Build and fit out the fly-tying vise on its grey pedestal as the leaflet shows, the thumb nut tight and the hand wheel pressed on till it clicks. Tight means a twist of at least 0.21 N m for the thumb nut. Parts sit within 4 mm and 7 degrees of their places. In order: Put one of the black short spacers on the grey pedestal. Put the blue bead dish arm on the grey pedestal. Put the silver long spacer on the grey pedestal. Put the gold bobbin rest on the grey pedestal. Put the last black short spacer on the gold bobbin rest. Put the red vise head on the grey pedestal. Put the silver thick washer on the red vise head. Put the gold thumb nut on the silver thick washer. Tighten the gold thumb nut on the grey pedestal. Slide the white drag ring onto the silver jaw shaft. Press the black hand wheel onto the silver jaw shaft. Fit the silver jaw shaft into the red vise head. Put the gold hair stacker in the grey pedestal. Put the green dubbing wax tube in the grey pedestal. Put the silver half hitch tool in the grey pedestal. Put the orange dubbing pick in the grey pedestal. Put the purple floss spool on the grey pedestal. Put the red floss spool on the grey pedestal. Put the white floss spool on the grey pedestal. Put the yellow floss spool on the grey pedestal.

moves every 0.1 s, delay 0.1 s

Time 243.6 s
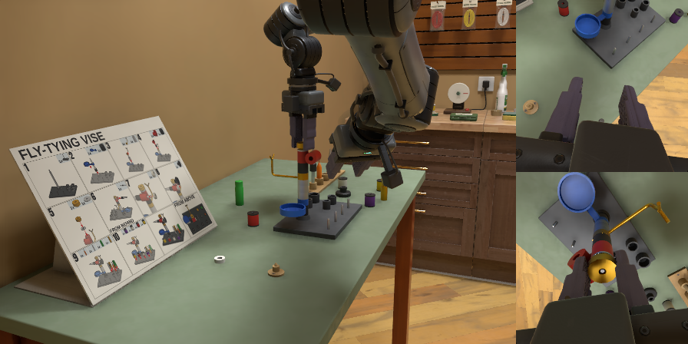C514 R527560542501600500441500580030e565480601 L540559481483564575598501522041e524487363

R500500500500513500500
R500500500500513500500
R500500500500513500500
R500500500500518500500
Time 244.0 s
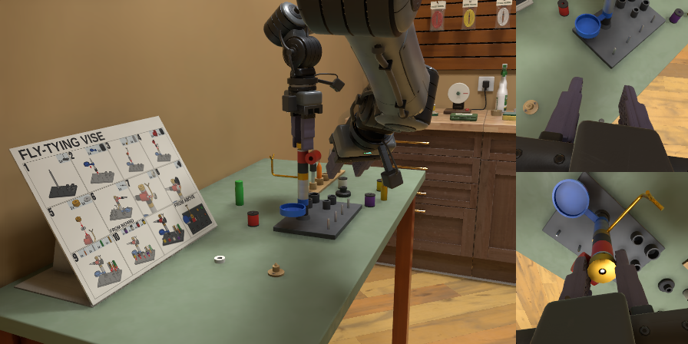C514 R527560542501600500458500591029e565480601 L540559481483564575598501522041e524487363

R500500500500528500500
R499500500500536500506
R500500500501532500506
R500500500500516500506
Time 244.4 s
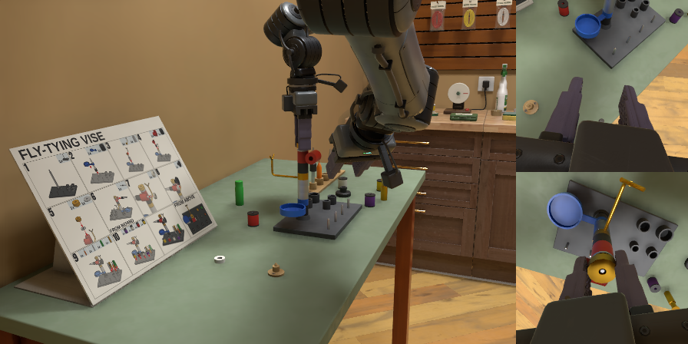C514 R527560542501600500497500600030e565480601 L540559481483564575598501522041e524487363

R500500500500505500500
R500500500
hold
R500500500500500500500
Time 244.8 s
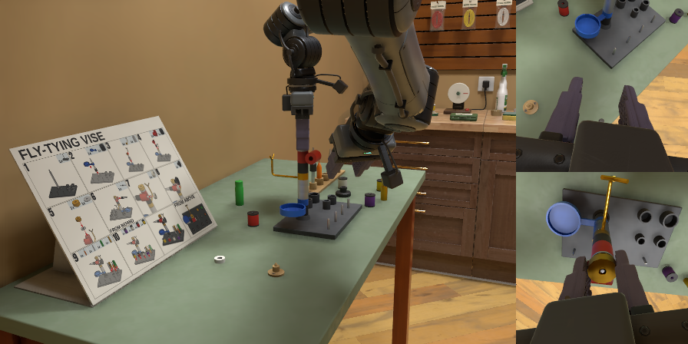C514 R527560542501600500511500599029e564479601 L540559481483564575598501522041e524487363

hold
hold
R500500500500500500516
hold
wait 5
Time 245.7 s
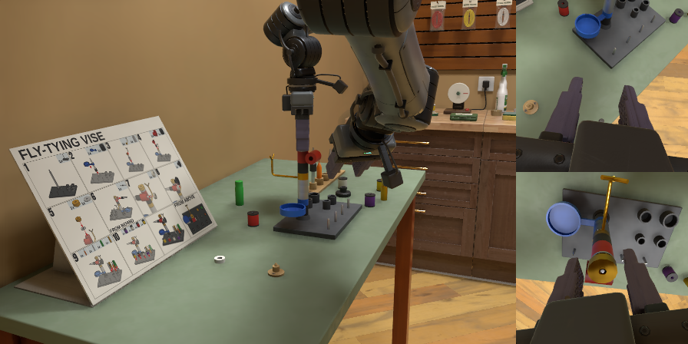C514 R527560542501600500511500599045e564479601 L540559481483564575598501522041e524487363

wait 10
R500500500500494500500
R500500500500482500500
R500500500500473500500
R500500500500470500500
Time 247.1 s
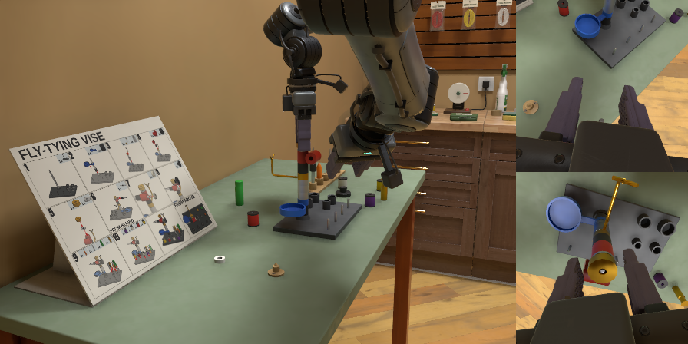C514 R527560542501600500493500600045e564479601 L540559481483564575598501522041e524487363

R500500500500470500500
R500500500500470500500
R500500500500470500500
R500500500500470500500
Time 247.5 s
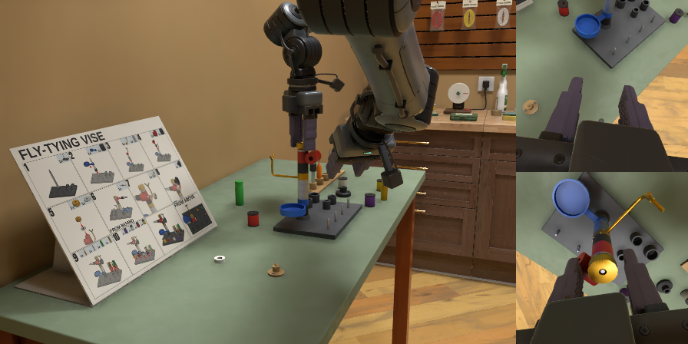C514 R527560542501600501449500586045e563478602 L540559481483564575598501522041e524487363

R500500501500470500500
R500500501499470500500
R500500500499470500500
R500500500500470500500
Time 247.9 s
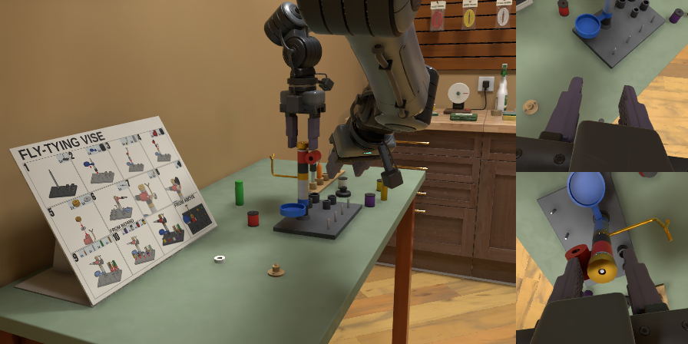C514 R526560543500600500416500554045e563477603 L540559481483564575598501522041e524487363

R500500499500470500500
R500500500500470500500
R500500500500470500500
R500500500500470500500
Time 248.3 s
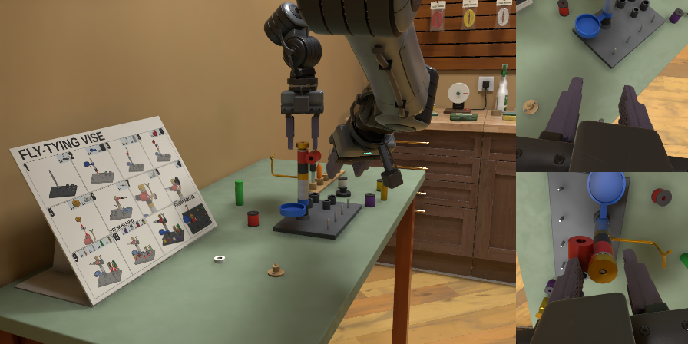C514 R526560543500600500401500510045e562476603 L540559481483564575598501522041e524487363

R500500500500470500500
R500500500500470500500
R500500500500470500500
R500500500500470500500
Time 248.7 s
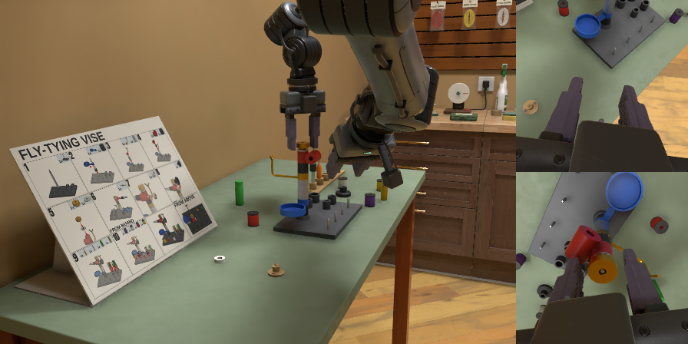C514 R526560543500600501407500464045e561475603 L540559481483564575598501522041e524487363

R500499500500470500500
R500499500500470500500
R500500500500470500500
R500501500499470500500
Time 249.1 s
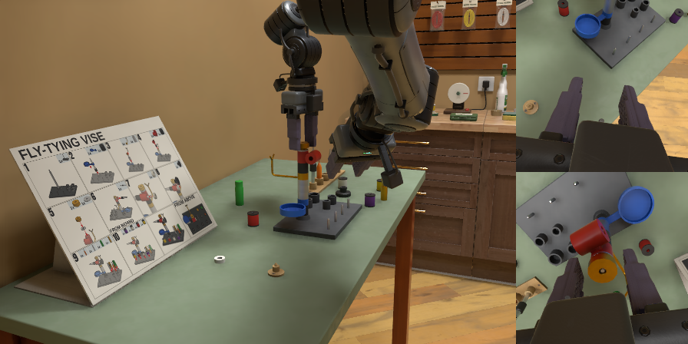C514 R525559543500600501432500426045e560474603 L540559481483564575598501522041e524487363

R500500500499470500500
R500500501500470500500
R500500500500470500500
R500500500500476500500
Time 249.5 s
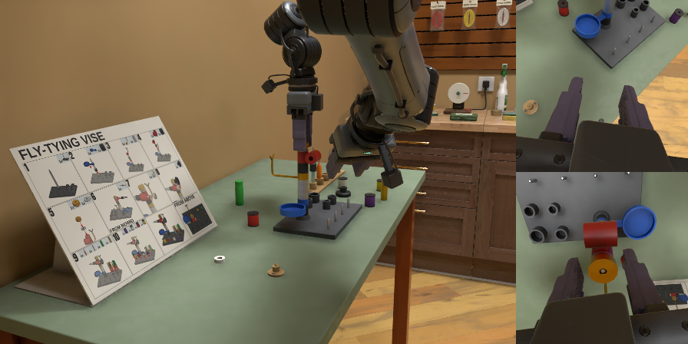C514 R525560542500600500473500404045e560473604 L540559481483564575598501522041e524487363

R500500500500488500500
hold
hold
hold
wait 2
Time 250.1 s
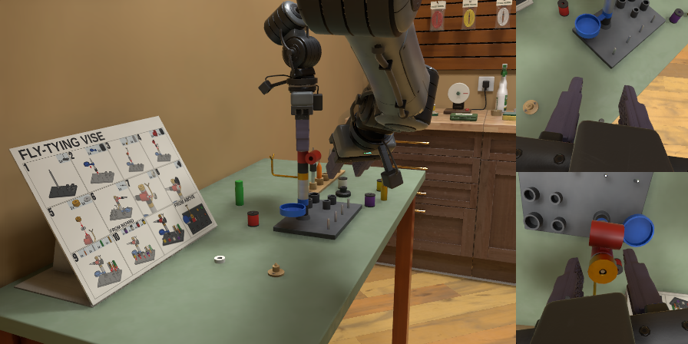C514 R525560542500600500489500401045e559472604 L540559481483564575598501522041e524487363

hold
R500500500500500500497
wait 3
R500500500500500500497
hold
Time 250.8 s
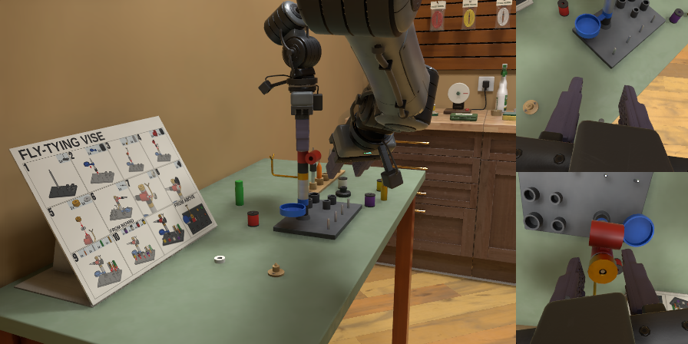C514 R525560542500600500489500401040e559472604 L540559481483564575598501522041e524487363

R500500500500500500497
hold
R500500500500500500497
hold
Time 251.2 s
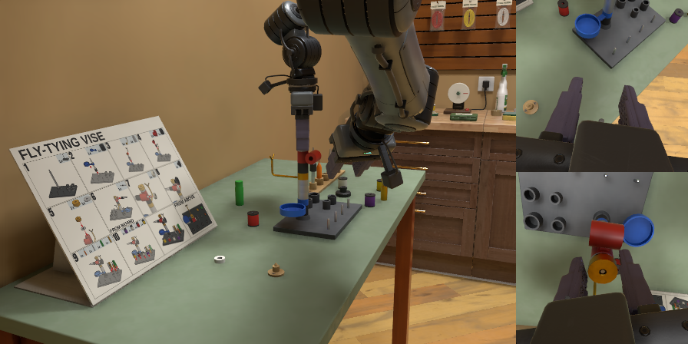C514 R525560542500600500489500401034e559472604 L540559481483564575598501522041e524487363

R500500500500500500497
hold
R500500500500500500497
hold
R500500500500500500497
hold
R500500500500500500497
R500500500500500500497
hold
R500500500500500500497
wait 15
R500500500500507500500
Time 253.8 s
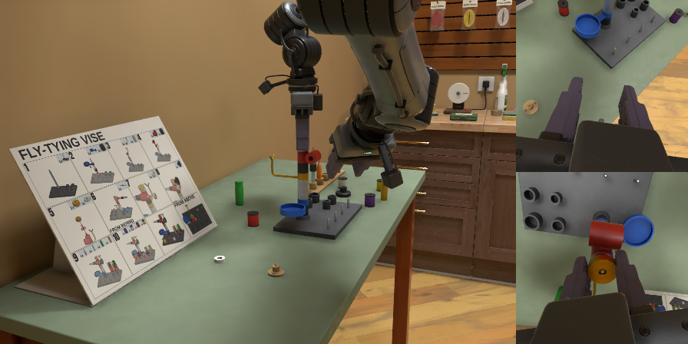C514 R525560542500600500489500401030e559472604 L540559481483564575598501522041e524487363

R500500500500522500500
R500500500500534500500
R500500500500537500500
R500500500501537500497
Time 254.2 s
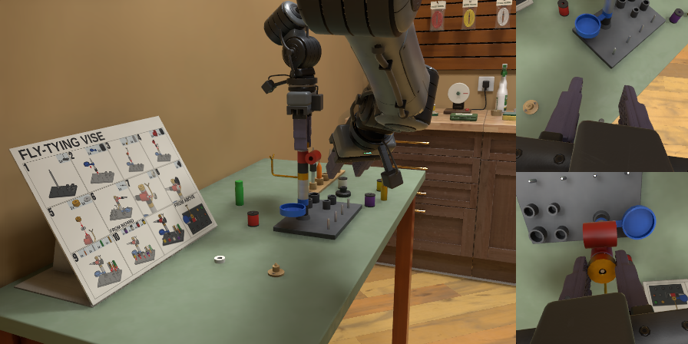C514 R525560542500600500460500408029e560473604 L540559481483564575598501522041e524487363

R500500500501537500497
R500500500501538500500
R501500500500538500500
R501500501500538500500
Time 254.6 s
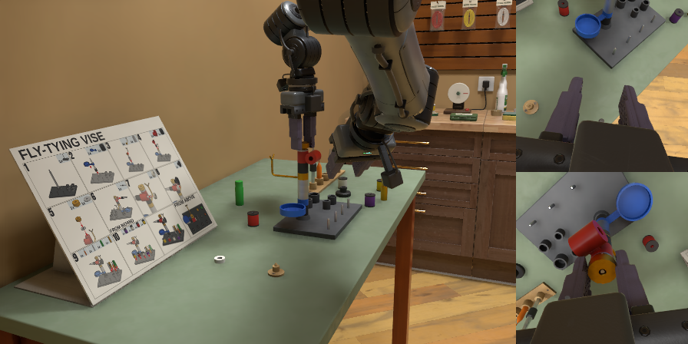C514 R526560543500600501417501444030e561475603 L540559481483564575598501522041e524487363

R501500501500532500500
R500500501501522500500
R500500501501515500500
R500500501500513500500
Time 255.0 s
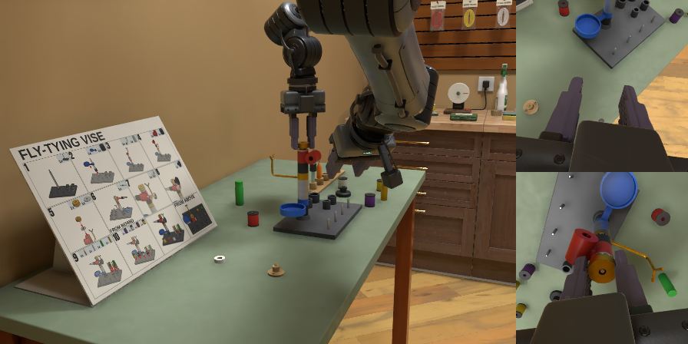C514 R526559543500600501401500487029e563476603 L540559481483564575598501522041e524487363

R500500500500513500500
R500500500500513500500
R500500500500513500500
R500500500500513500506
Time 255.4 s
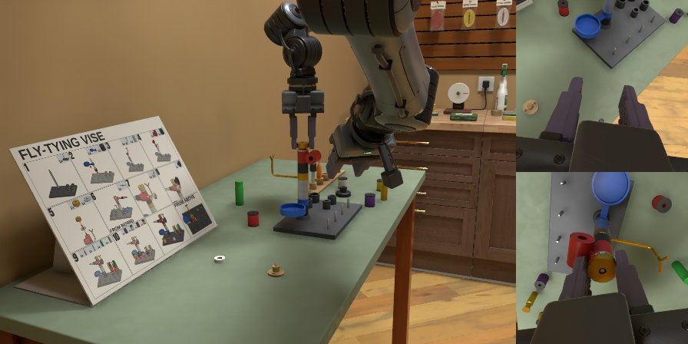C514 R526559543500600501400500506030e563477602 L540559481483564575598501522041e524487363

R500500500500513500500
R500500500500496500500
hold
hold
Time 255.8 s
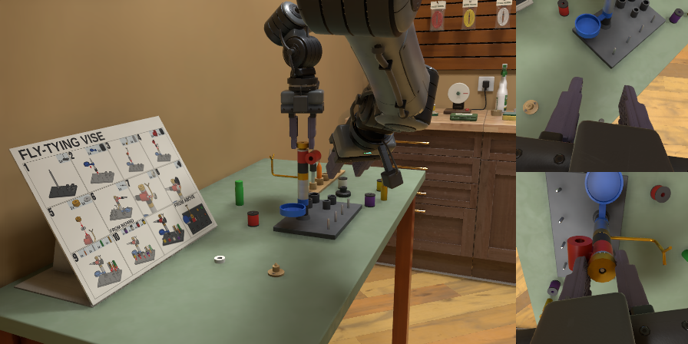C514 R526559543500600501401500516030e563477602 L540559481483564575598501522041e524487363

hold
hold
R500500500500500500516
hold
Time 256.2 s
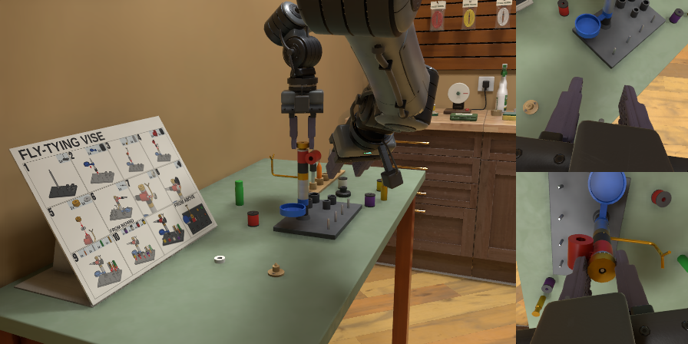C514 R526559543500600501401500513036e563477602 L540559481483564575598501522041e524487363

hold
hold
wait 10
R500500500500494500500
R500500500500482500500
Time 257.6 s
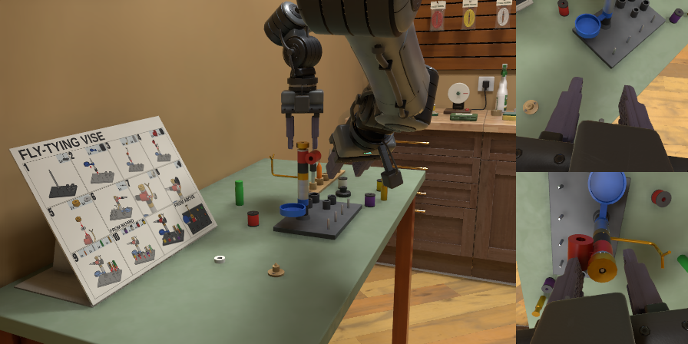C514 R526559543500600501401500512045e563477602 L540559481483564575598501522041e524487363

R500500500500473500500
R500500500500470500500
R501500500500470500500
R501500500500470500500
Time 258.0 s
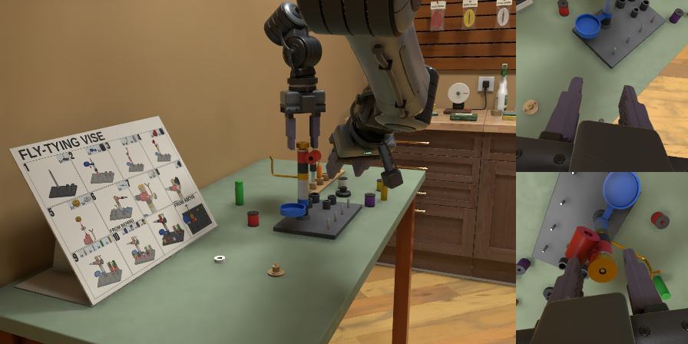C514 R526559543500600501404500472045e563476603 L540559481483564575598501522041e524487363

R500500500500476500500
R499500500500488500500
hold
hold
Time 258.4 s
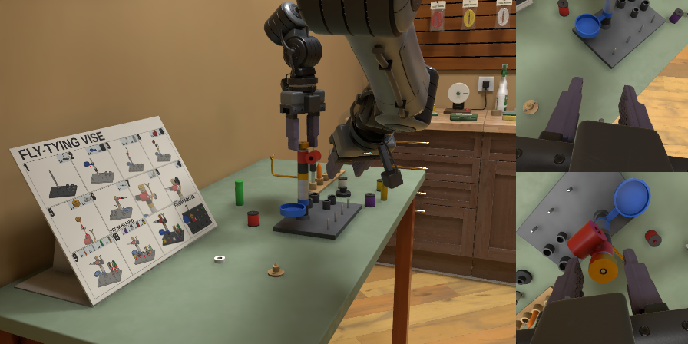C514 R526559543500600501416500446045e562476603 L540559481483564575598501522041e524487363

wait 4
R500500500500500500492
hold
hold
hold
R500500500500500500492
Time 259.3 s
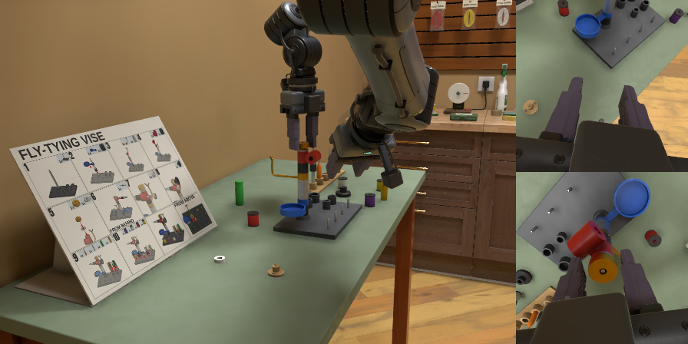C514 R526560543500600501416500446037e562476603 L540559481483564575598501522041e524487363

hold
R500500500500500500492
hold
hold
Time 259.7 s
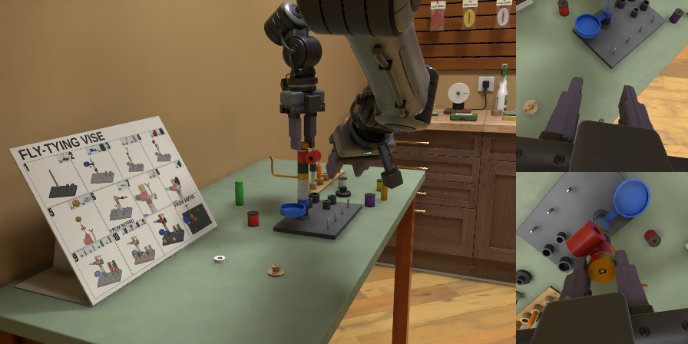C514 R525560543500600501416500446029e562476603 L540559481483564575598501522041e524487363

hold
R501500500500500500492
hold
hold
hold
hold
R500500500
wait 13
R500500500500502500500
R500500500500506500500
R500500500500510500500
R500500500500510500500
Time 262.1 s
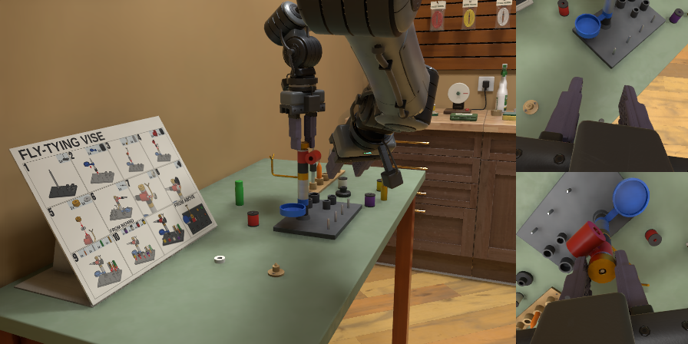C514 R526560543500600501414500449029e562476603 L540559481483564575598501522041e524487363

R500500500500507500500
R500500501500505500500
R500500501500504500500
R500500500500504500500
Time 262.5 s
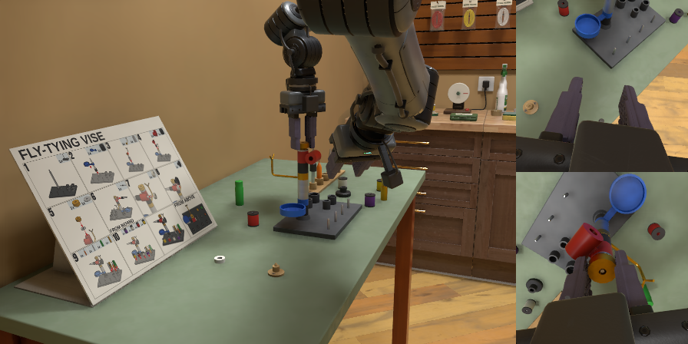C514 R526560543500600500409500459029e563476603 L540559481483564575598501522041e524487363

R500500500500503500500
R500500500500503500500
R500500500500504500500
R500500500500504500500
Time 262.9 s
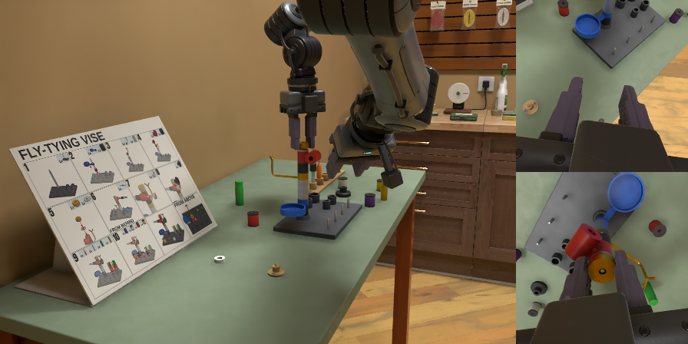C514 R526560543500600500407500464028e563476603 L540559481483564575598501522041e524487363

R500500500500505500500
R500500500500507500500
R500500500500509500500
R500500500500510500500
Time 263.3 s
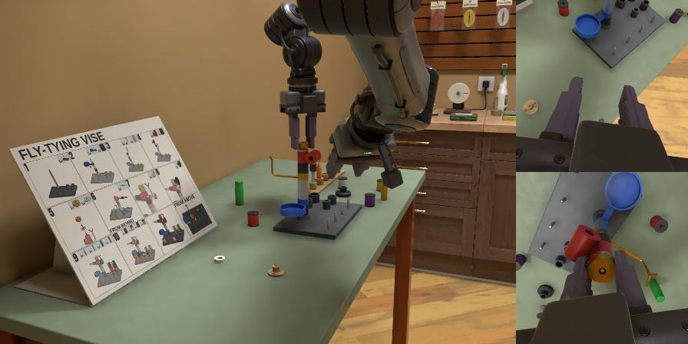C514 R526560543500600501404500473028e563476603 L540559481483564575598501522041e524487363

R500500500500511500500
R500500500500512500500
R500500500500496500500
hold
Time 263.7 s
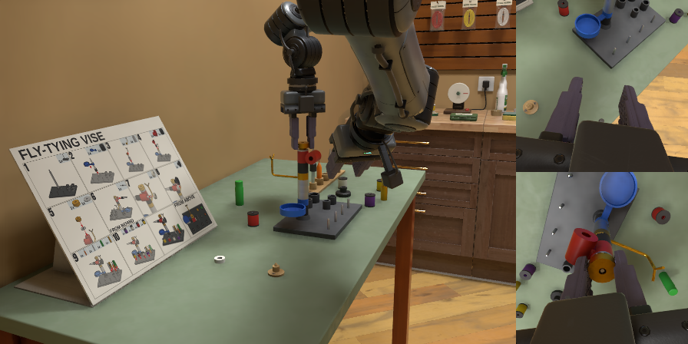C514 R526560543500600501401500487027e563477602 L540559481483564575598501522041e524487363

hold
hold
R500500500500499500492
R500500500500499500519
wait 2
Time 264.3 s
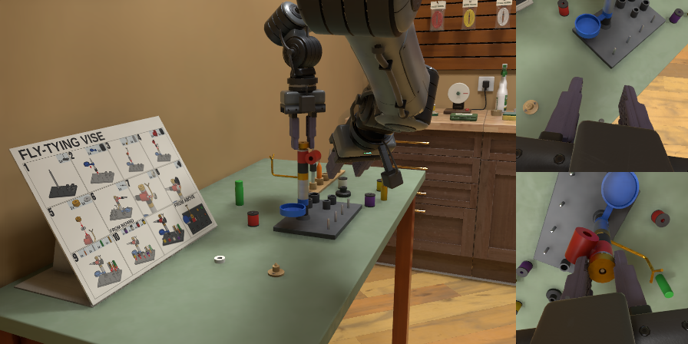C514 R526560543500600501402500481027e563477603 L540559481483564575598501522041e524487363

hold
hold
hold
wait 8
R500491500e495492503
